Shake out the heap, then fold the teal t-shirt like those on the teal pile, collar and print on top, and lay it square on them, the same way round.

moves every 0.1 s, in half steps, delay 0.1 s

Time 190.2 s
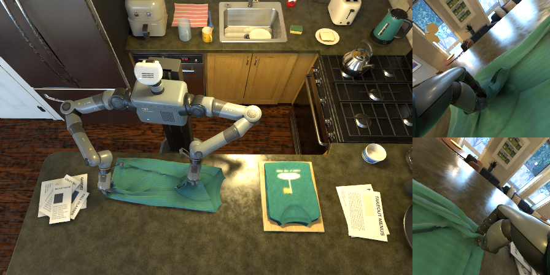C563 R355860345498599487485487402000t516534624i524549625m506551624r486543556e305797444 L475857358499599487510513599000t515463623i524450625m506450624r487453621e556780420

R501502502e500506506 L503500505498498499500e509562533
L505500503e506532521
Le502510508
hold
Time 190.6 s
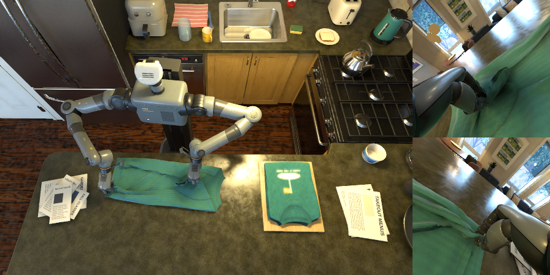C563 R355860346498599486485486402000t516534624i524549625m506551624r486543556e305798445 L475857359499599486510514599000t515463623i524450625m506450624r487453621e557791427

hold
L500500500
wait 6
Rt506539481i498479490m500482489 Lt507462480i498523488m500510495r500498500
Rt504522492i500495497m500497496r500499503 Lt504479491i499507497m500497499r499490502
Rt501493500i502519501m500519500r500499505 Lt502510500i502483501m500480501r498474502
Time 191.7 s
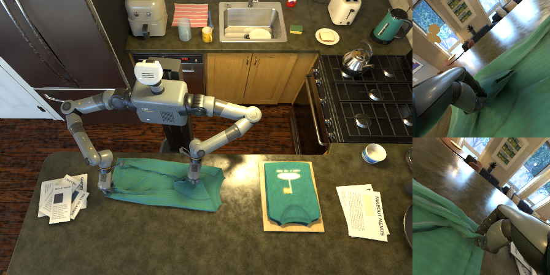C563 R355860346498599486485486402000t515534624i524550625m506551624r486543556e305798445 L475857359499599486510514599000t515463623i524450625m506450624r487452621e557792427

Rt501476500i503533500m500531500r500497507 Lt502528501i503471501m500469501r497472501
Rt501471500i503530499m500529500r500498507 Lt502533501i503470499m500474500r498475499
Rt500481500m500517500r500499505 Lt501521500m500485499r499486498
Rm500506500 Lt500506499i501493498
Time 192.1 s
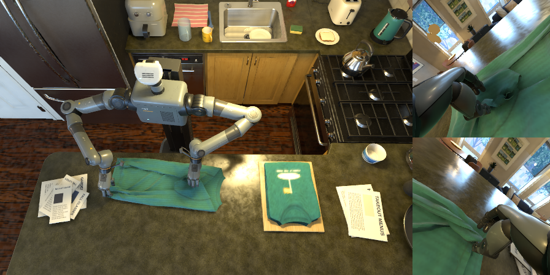C563 R355860346498599486485486402046t517516624i526578625m506578625r487540564e305798445 L475857359499599486510514599046t517484624i526423626m506421625r485423622e557792427

Rt500499500i500501500m500501500 Li500499500
hold
Rt500501500
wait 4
R500486500 L498488494501500502500
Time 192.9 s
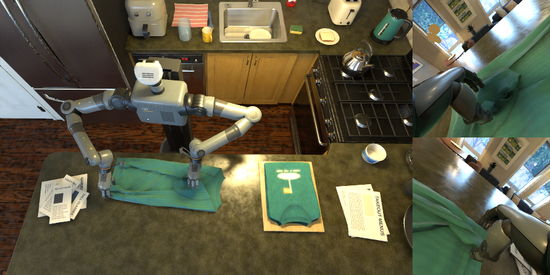C563 R355860346498599486485486402057t517510623i527584624m506584624r487540566e305798445 L475857359499599486510514599058t517490623i527417625m506416624r484416621e557792427

R501470502 L496476486502500501500
R501456502 L498462476
R502448501 L499452467504502501500
R504446501501502498500 L501442456
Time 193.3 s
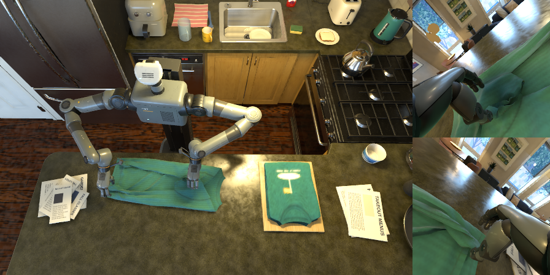C563 R355854346498599486484486402057t517510623i527583624m506584624r487540566e304795445 L475852356499599487510513599058t517490623i527417625m506416624r484416621e557790425

R506448498504504499500 L502436446502502499500
R508450498506506498500 L505438441502504499500
R510450497506506498500 L506442436
R514450498504506499500 L507448434501502502500
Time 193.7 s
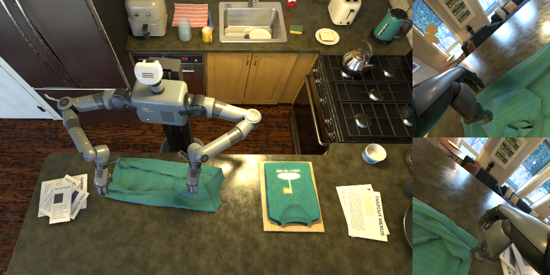C563 R357843346499599488481488402057t517510623i527583624m506584624r487540566e304790444 L475838344499599489512511599058t517490623i527417625m506416624r484416621e556789420

R516450498504508501500 L511454433
R516454498504508501500 L512462437
R516460498504506499500 L509470442
R514470498 L506480455
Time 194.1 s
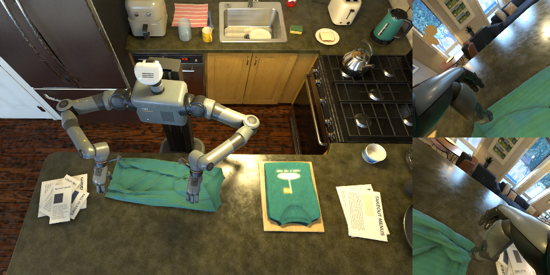C563 R360832345498600491476491403057t517510623i527583624m506584624r487540566e305789439 L477828330498599490513510599058t517490623i527417625m506416624r484416621e553792412

R510480499502502499500 L504486470
R504490501 L502492485
hold
hold
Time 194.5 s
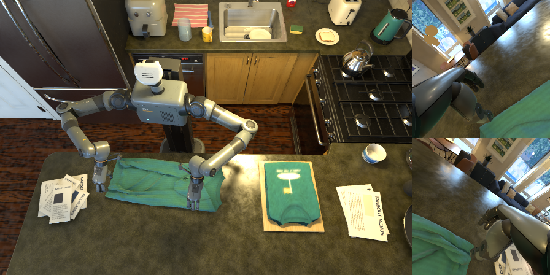C563 R362827345499600493474493404057t517510623i527583624m506584624r487540566e306790435 L478825322498599490512510599058t517490623i527417625m506416624r484416621e551794407

hold
L499500502
L491502505503500503500
L482504511505502511500
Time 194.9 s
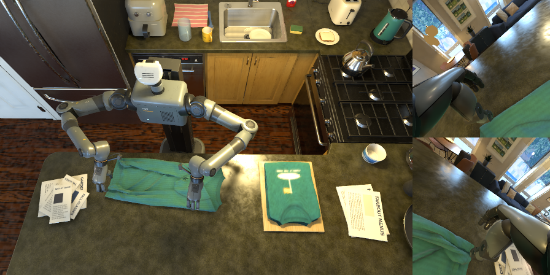C563 R362827345499600493474493404057t517510623i527583624m506584624r487540566e306790435 L478825323498599490512510599058t517490623i527417625m506416624r484416621e551794407

L471504516507502517500e501500502
L463504523510502522500e503492503
L454504529514500529500e503488503
L447504535518498535500e501490502
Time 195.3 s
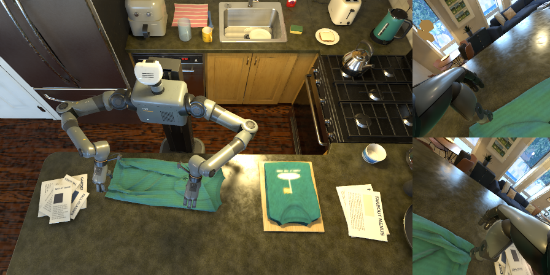C563 R362827345499600493474493404057t517510623i527583624m506584624r487540566e306789435 L472826326486599496513506599058t517490623i527417625m506416624r484416621e551794407

R500498500 L442500538523496539500e503488503
L439494541527494545500e503488505
L437488544532490549500e503486505
L439480543537486554500e504484507
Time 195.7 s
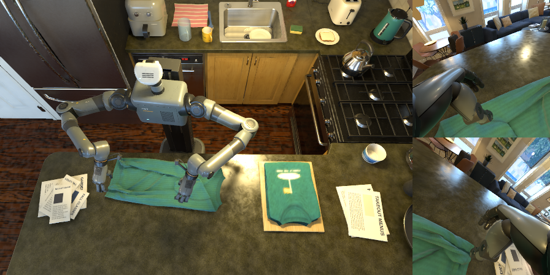C563 R362827345499600493474493404057t517510623i527583624m506584624r487540566e306789435 L458826335458590510510493599058t517490623i527417625m506416624r484416621e551791408

L442470538542480557500e504482507
L448462529547474560500e504482507
L457458518552468563500e505486509
Re500496500 L467454507560462562500e505482511
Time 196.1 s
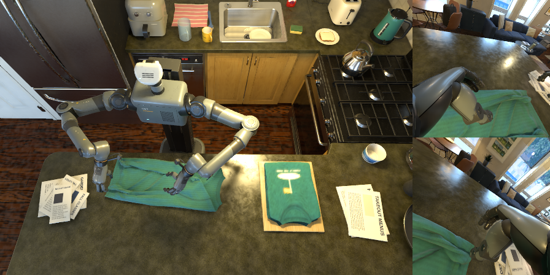C563 R362827345499600493474493404057t517510623i527583624m506584624r487540566e306790435 L444818344423558525504465593058t517490623i527417625m506416624r484416621e552787410

Re501506498 L479452493568458560500e504480507
L491454482574456559500e500482508
L500460475579454555500e503480510
L507468471585454554500e503480510
